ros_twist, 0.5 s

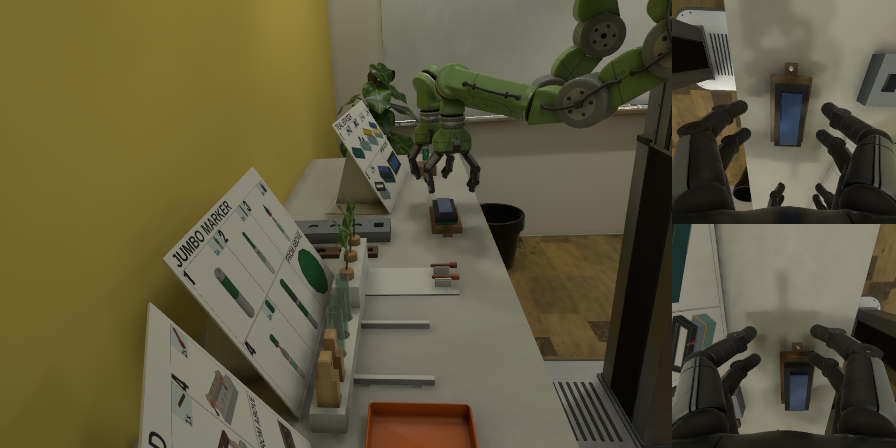R 438 -240 99, 0 0 -100, -100 0 0, 59, tips 18 -38 146, 18 38 147, -18 38 147, -18 -38 146. L 399 -61 118, 1 -1 -100, 100 1 1, 82, tips 18 49 146, 18 -49 147, -18 -49 147, -18 49 147. Base. Camera 525 1157 526, 13 -92 -38, -99 -11 -8

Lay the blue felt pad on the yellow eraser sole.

right_twist: {linear: {x: 0.000, y: 0.001, z: 0.000}, angular: {x: 0.00, y: 0.00, z: 0.00}}
right_gripper: {position: 0.060}
right_thumb: {thumb_x: 0.000, thumb_y: 0.000, thumb_z: 0.000}
right_index: {index_x: 0.000, index_y: 0.000, index_z: 0.000}
right_middle: {middle_x: 0.000, middle_y: 0.000, middle_z: 0.000}
right_ring: {ring_x: 0.000, ring_y: 0.000, ring_z: 0.000}
left_twist: {linear: {x: -0.016, y: 0.043, z: 0.044}, angular: {x: 0.00, y: 0.00, z: 0.00}}
left_gripper: {position: 0.082}
left_thumb: {thumb_x: 0.000, thumb_y: 0.000, thumb_z: 0.000}
left_index: {index_x: 0.000, index_y: 0.000, index_z: 0.000}
left_middle: {middle_x: 0.000, middle_y: 0.000, middle_z: 0.000}
left_ring: {ring_x: 0.000, ring_y: 0.000, ring_z: 0.000}
cmd_vel: {linear: {x: 0.000, y: 0.000}, angular: {z: 0.000}}
